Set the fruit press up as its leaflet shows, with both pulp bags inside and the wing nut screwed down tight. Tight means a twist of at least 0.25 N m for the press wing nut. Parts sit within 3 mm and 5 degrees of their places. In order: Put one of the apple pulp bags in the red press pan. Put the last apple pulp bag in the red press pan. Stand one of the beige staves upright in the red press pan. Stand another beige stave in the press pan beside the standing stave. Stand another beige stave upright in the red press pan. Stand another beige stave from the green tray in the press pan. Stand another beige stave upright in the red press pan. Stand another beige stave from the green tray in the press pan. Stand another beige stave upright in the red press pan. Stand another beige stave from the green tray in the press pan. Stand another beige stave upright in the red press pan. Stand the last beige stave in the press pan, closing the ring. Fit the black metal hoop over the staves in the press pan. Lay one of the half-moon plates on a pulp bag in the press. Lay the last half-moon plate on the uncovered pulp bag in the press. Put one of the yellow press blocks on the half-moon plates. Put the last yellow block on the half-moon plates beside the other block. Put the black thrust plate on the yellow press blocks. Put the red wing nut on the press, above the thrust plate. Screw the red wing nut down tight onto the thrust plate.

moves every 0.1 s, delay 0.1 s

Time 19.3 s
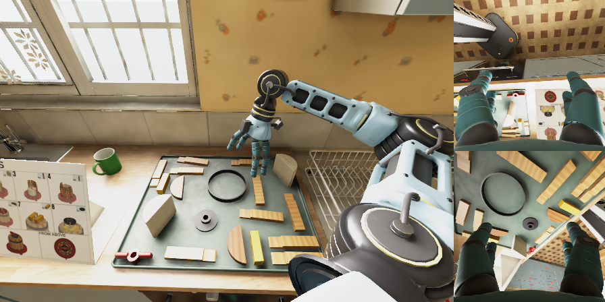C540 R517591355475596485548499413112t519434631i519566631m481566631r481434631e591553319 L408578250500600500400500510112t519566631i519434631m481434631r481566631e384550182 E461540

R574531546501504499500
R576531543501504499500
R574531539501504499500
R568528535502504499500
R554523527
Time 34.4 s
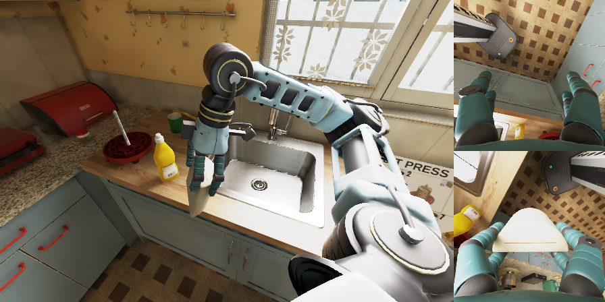C540 R485572320473596492527500404078t519455631i519548631m481535631r481462632e572551332 L408578250500600500400500510112t519566631i519434631m481434631r481566631e388549180 E461540

Ri503473498m503501500r502500500 B562525499
Ri503474499m503501500r502500500 B561524499
Ri503474499m503502500r502500500 B560523499
Ri503475499m503502500r502499500 B559523500
Rt499515499i503475499m503502500r502499500 B557523500
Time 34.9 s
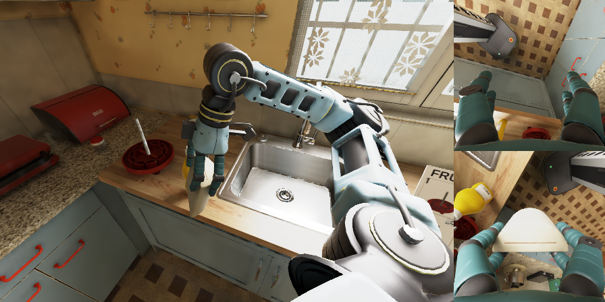C540 R485572320473596492527500404078t519455631i519548631m481535631r481462632e572551332 L408578250500600500400500510112t519566631i519434631m481434631r481566631e388549180 E461540

Ri503475499m503502500r502499500 B555522499
Ri503475499m503502500r502499500 B553521499
Ri503476499m503503500r502499500 B550520500
Rt499514500i503476499m503503500r502499500 B548519500
Ri503476499m503503500r502498500 B545518499
